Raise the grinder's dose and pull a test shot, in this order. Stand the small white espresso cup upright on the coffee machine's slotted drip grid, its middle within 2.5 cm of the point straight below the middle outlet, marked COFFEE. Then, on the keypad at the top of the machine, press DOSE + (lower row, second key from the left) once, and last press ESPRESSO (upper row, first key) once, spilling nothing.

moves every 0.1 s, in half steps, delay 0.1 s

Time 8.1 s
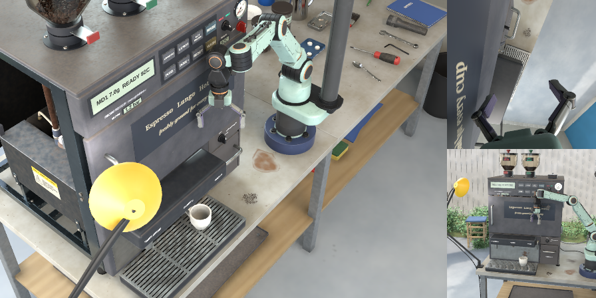C544 R498756539504599490600495492092e531715590

hold
R506500495
R517500483500498500500
R536504467501490506500e516496494
R554510448502480514500e527494492
R569528434508460527500e543498481
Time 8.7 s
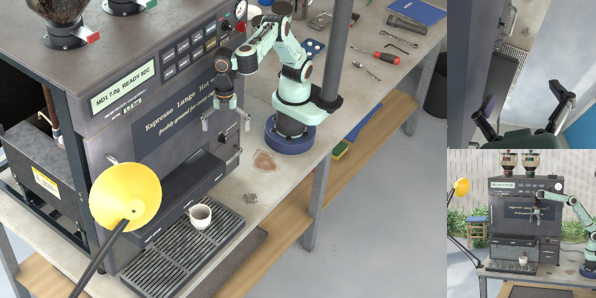C544 R502757535503600491600497496092e532715589

R576550424513440541500
R566580431522424552500
R545606446530418558500
R520626468540418558500
R502634487546420557500
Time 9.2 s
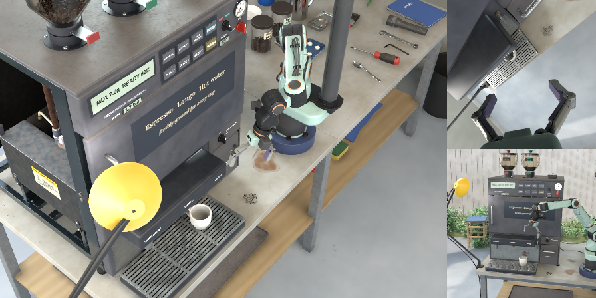C544 R515773521470595500584527548092e543717581

R488636499555422554500
R479638505562426551500
R474636506564434545500
R467636509561444535500
R461624510545462522500
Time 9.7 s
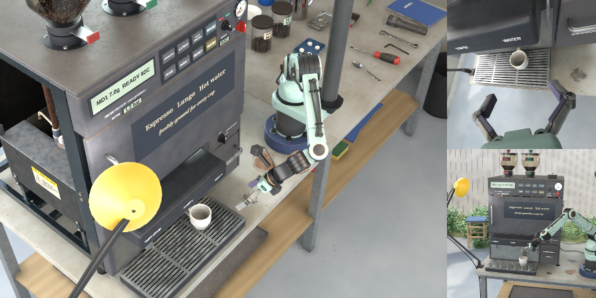C544 R511808521430570511527511596092e554735563

R456608511526478511500
R457580509
R460554508
R472530505500500500500
hold
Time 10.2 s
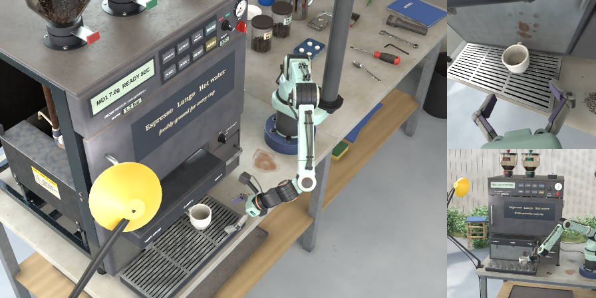C544 R502825522425565513517500599092e552747558

hold
hold
R492500501
R480504503
R464508506
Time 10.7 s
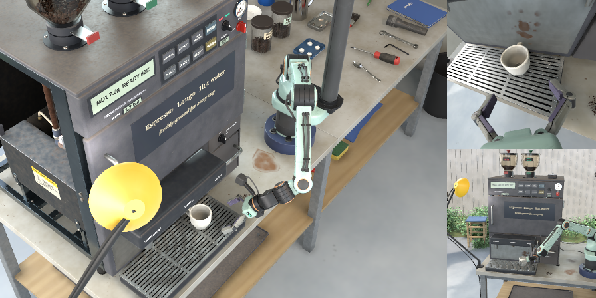C544 R500826523425565513517500599092e551748558

R451510507
R441510507
R438510508
R445510508
R455506508
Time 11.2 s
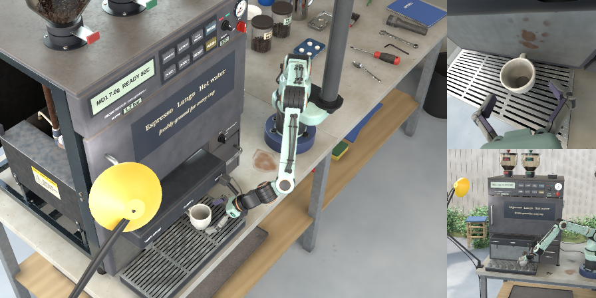C544 R489828525425565513517500599092e545749558

R465504505
R475502504
R486502502
hold
hold
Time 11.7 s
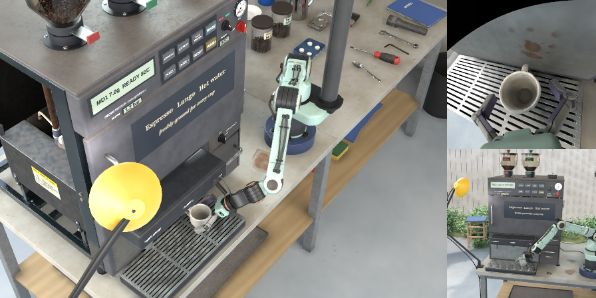C544 R482829526425565513517500599092e540750558

R500500500500500500460
R500500500500500500460
R500500500500500500460
hold
R500500500500500500463
hold
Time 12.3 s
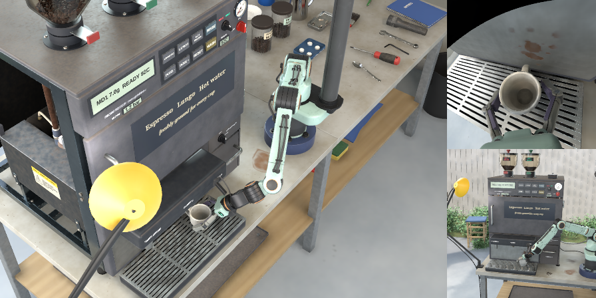C544 R482829526425565513517500599063e540750558

R500500500
R500496500
R500490500
R500484497
R498482496
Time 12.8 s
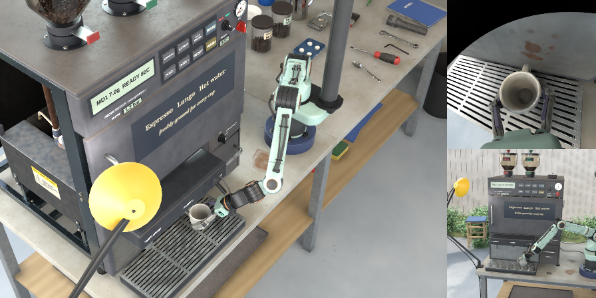C544 R482828526425565513517500599058e540750558

hold
R498494499
R500498500
hold
hold
R496500492
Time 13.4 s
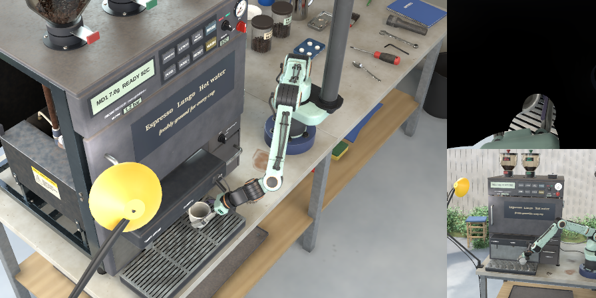C544 R482826525425565513517500599058e541748559

R492500484
R484498474
R478498465
R471498455
R470500449
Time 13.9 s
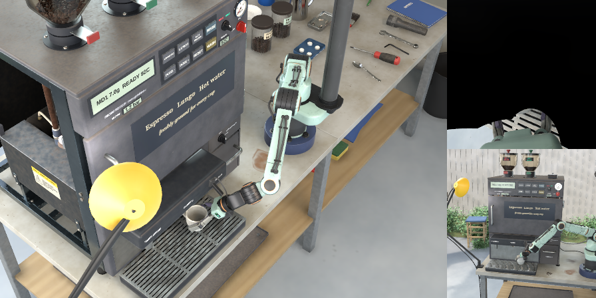C544 R479826521425565513517500599058e540752557

R472500453
R477504459
R484508471
R491512481
R494514491
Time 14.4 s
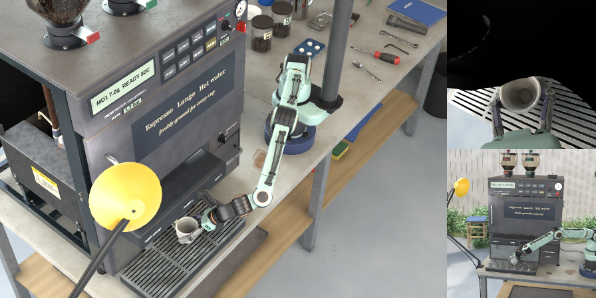C544 R473827512426566513517500599058e539766555

R498514496
hold
R498502499500500500526
hold
hold
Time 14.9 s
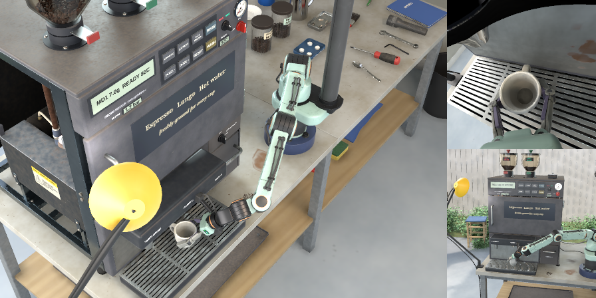C544 R473829510425565513517500599058e539770554

hold
hold
hold
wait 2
R514498498
R531494495
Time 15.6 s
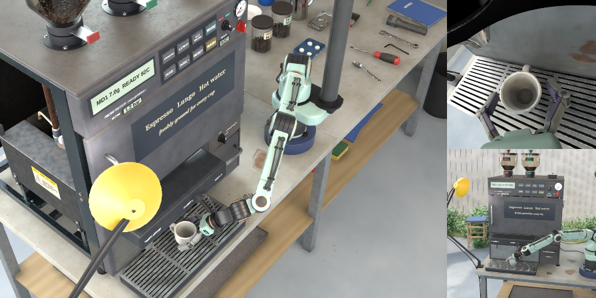C544 R472829510425565513517500599085e539770554

R557484491
R579474489
R592454487
R595432486500500500460
R583406490500500500460
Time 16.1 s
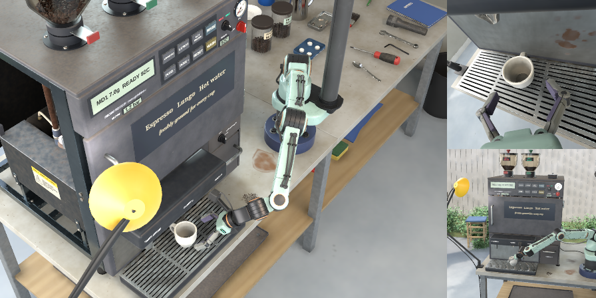C544 R486824508425565512517500599085e547764554

R564388496500500500460
R543376501502500501460
R527372504501500506460
R514370508501498513460
R506368512501496520464
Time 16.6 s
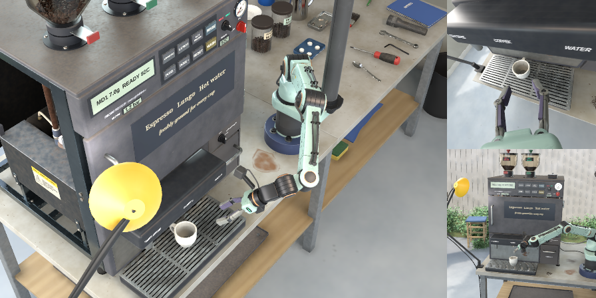C544 R500799507425565512516500599035e557750557

R500368517501492530500
R493368520502490538500
R488368524503490541500
R484368526502490543500
R485370528502490543500e530452538
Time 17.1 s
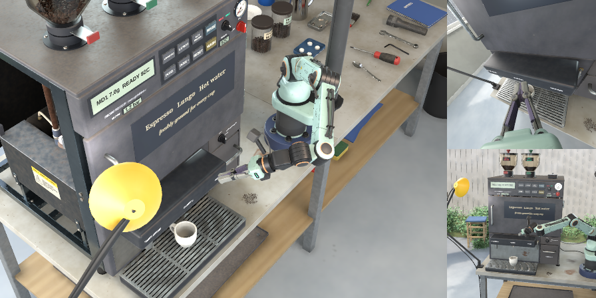C544 R500769510411545508510502600000e565738563

R484370530502490543500e527454538
R483370532503492541500
R480370535503492541500
R481372538503492541500
R481374538501492540500
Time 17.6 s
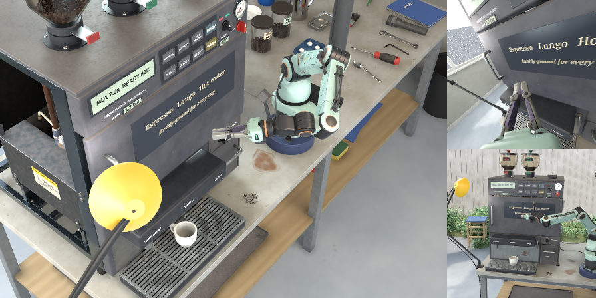C544 R495736518401511500501502600000e570724574

R477376540501494533500
R471382545500496524500
R462400547500496514500
R456422542
R457450533
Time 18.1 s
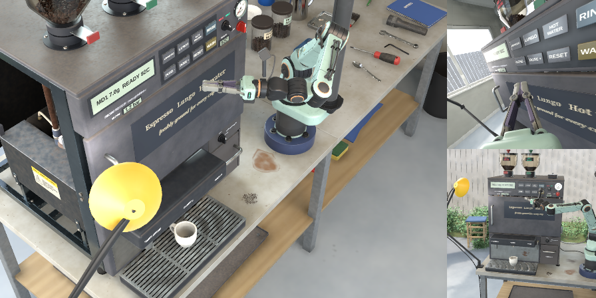C544 R490711527401491496496501600000e569716583

R466472525
R478488514
hold
hold
hold
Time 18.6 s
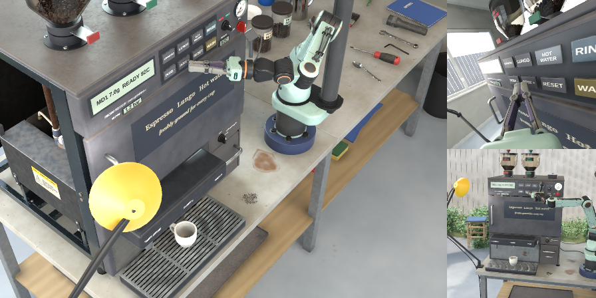C544 R483704532401490496496500600000e565713587

hold
R498502503
R494502505
R493500507
R493500507
R493500507
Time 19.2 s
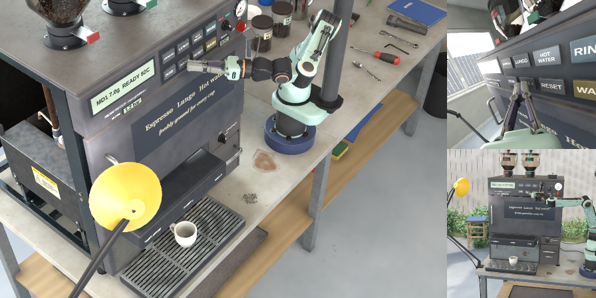C544 R482704534401490496496501600000e564712588

R491500506
R490500508
R491500506
R493500507
R493500507
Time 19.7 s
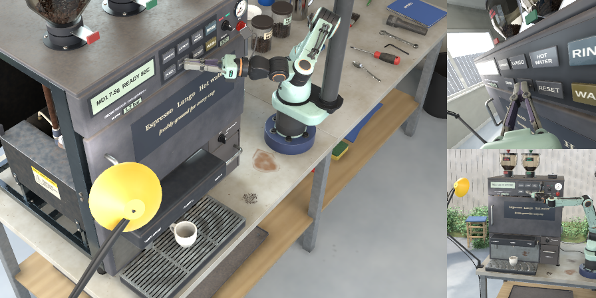C544 R480704535401490495495501600000e564712589

R500500500
hold
hold
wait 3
R506500495
R512498486
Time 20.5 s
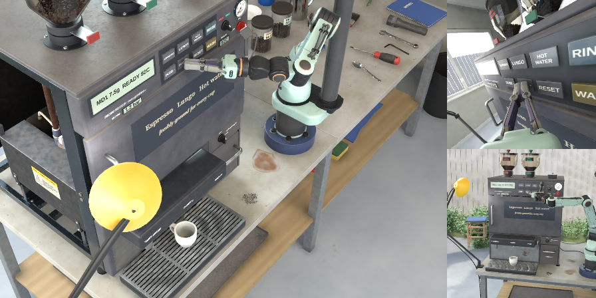C544 R481704535401490496495501600000e564712589

R510488475
R498474464502500501500
R483458458
R469452456
R465456466500500500500
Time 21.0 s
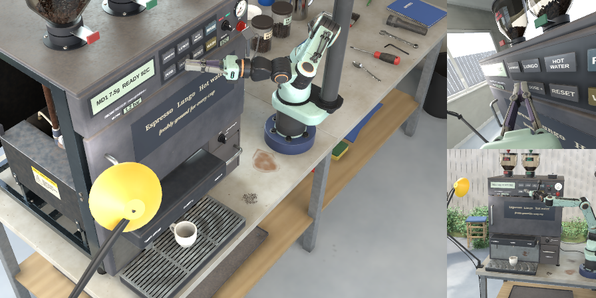C544 R480699528401490496496500600000e562717580

R469466478
R481480489
hold
R498498499
hold
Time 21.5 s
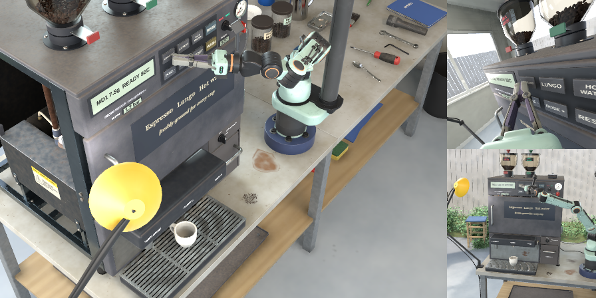C544 R475693524401490496496500600000e557721575

hold
R499500502
R495500504
R491500506
R490500508
R490500508
R490500508
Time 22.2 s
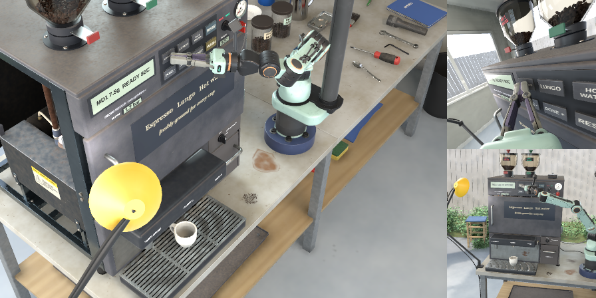C544 R474693525401490496496500600000e556720576

R491500506
R491500506
R500500500
hold
hold
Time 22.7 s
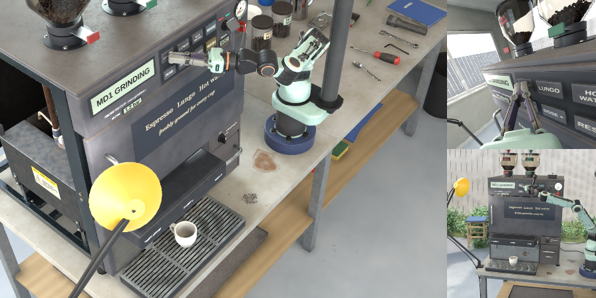C544 R473693525401490495495500600000e556720577

hold
hold
hold
R509500494
R522500489
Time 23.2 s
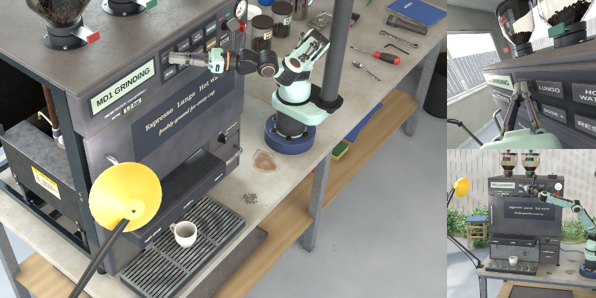C544 R473693525401490496496500600000e556720576

R543502481
R561508479500500500540
R577514481500500500540
R582518487500500500540
R578522494500500500540
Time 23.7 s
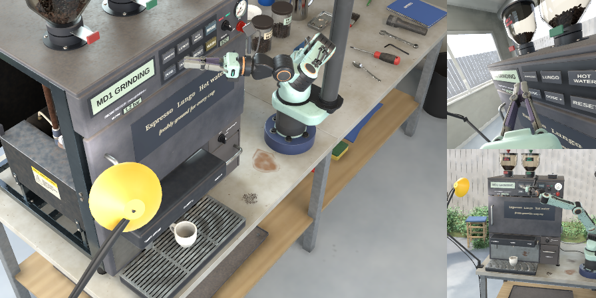C544 R483694522401489496496500600000e561722574

R566522497500500500540
R546516501500500500540
R530512502500500500540
R516506502500500500540
R507504500500500500540
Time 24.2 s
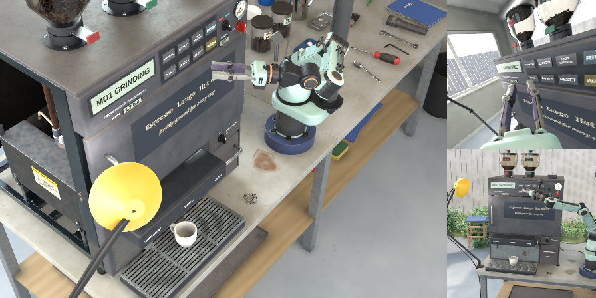C544 R497699521401489496496500600031e569722576

R500500500500500500540
R500500500500500500527
hold
hold
hold
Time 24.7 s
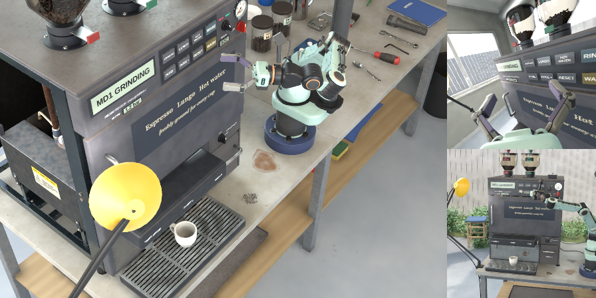C544 R498699521401489496496500600092e570722577

hold
hold
hold
hold
hold
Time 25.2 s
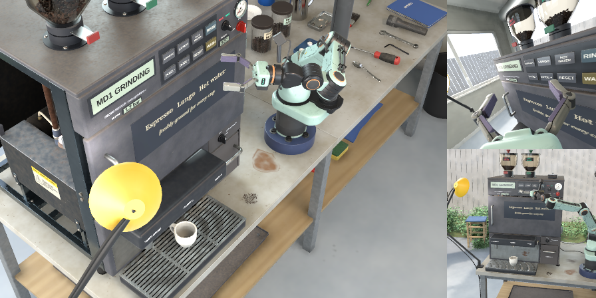C544 R498699521401489496496500600092e570722577

hold
hold
hold
hold
hold
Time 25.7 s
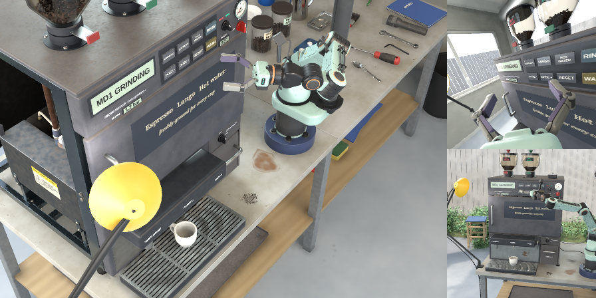C544 R498699521401489496496500600092e570722577

hold
hold
hold
hold
hold
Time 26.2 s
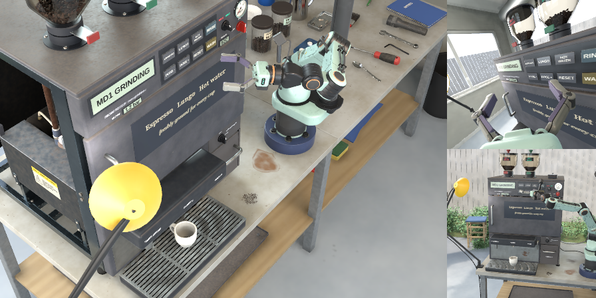C544 R498699521401489496496500600092e570722577

hold
hold
hold
hold
hold
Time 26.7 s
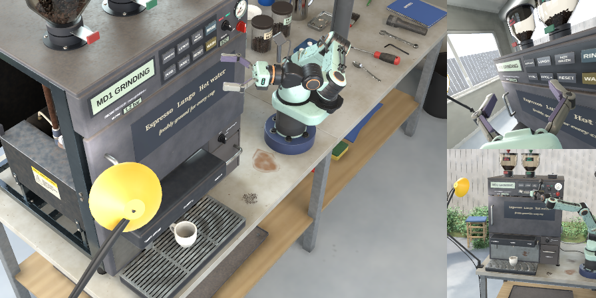C544 R498699521401489496496500600092e570722577

hold
hold
hold
hold
hold
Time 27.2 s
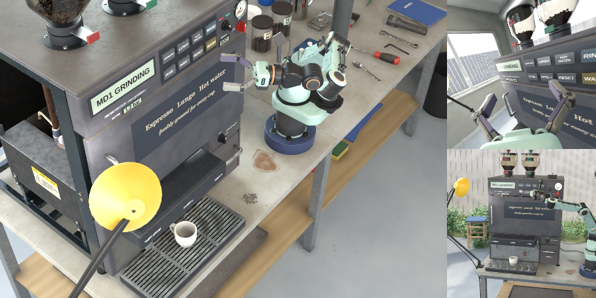C544 R498699521401489496496500600092e570722577

done
